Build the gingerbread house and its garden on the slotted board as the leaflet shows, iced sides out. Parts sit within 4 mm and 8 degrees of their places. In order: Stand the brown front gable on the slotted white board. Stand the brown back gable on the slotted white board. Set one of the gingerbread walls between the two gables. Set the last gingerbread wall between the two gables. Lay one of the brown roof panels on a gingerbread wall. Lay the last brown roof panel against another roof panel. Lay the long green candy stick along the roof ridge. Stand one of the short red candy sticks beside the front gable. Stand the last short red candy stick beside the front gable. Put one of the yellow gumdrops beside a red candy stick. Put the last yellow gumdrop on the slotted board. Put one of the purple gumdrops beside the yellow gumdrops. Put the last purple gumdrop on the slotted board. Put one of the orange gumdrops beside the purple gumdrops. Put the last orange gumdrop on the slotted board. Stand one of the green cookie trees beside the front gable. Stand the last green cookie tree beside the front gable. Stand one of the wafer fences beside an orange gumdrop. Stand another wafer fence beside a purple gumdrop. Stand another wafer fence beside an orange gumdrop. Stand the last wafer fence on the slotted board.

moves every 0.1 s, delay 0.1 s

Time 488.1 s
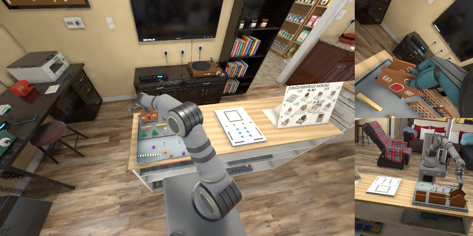C549 R449643388499600504485496599002t512530605i521543606m506545605e505569306

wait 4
R502498500
hold
hold
R501499501
hold
hold
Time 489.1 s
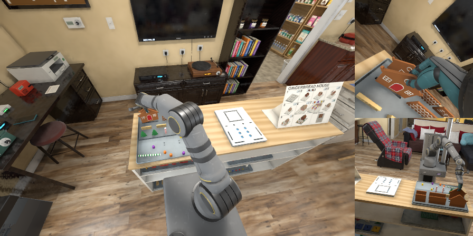C549 R450643388499600504485496599002t512530605i521543606m506545605e506568306

R507494494
R516487488
R532478483499500501500t503515495i498493497m499493496
R548473482497501501500
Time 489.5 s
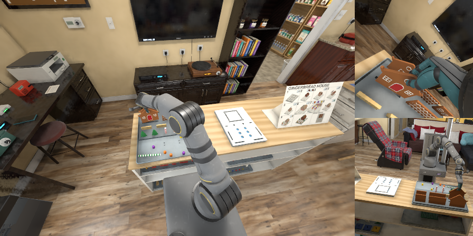C549 R452641386499600504484496599002t512530605i521543606m506545605e509564303

R565473486493501501500
R576477491489501500500
R583483497486501500500
R586487502485501500500
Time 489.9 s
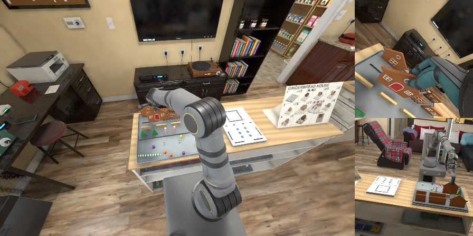C549 R469633386498600499485501599002t513530605i521543606m505545605e520556302

R587491504485501500500
R587494505486501501500
R587496506488502502500
R589498506491502503500
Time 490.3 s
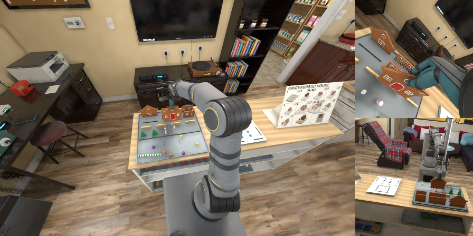C549 R495631382498599483487516598002t513530605i521544606m505545605e530554296

R590499505496502503500
R590499505501502503500
R589498504505502503500
R588498503509503504500
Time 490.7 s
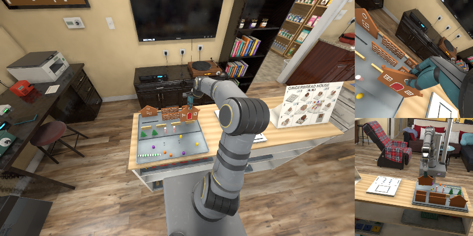C549 R524630383495597477487522597002t513530605i521544606m505545605e542554295

R587499502513503504500e533501487
R586500502516504504500
R585501502517504503500
R585503502517504503500
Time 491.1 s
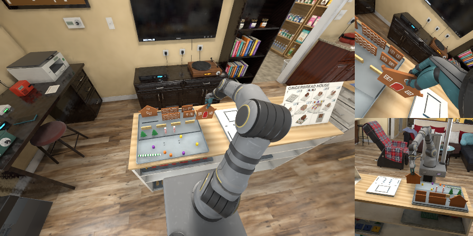C549 R551630385489599489489510599002t513530605i521544606m505545605e552554292

R586506502517504503500
R587509502515504503500
R587514503513503502500
R585519503509503502500
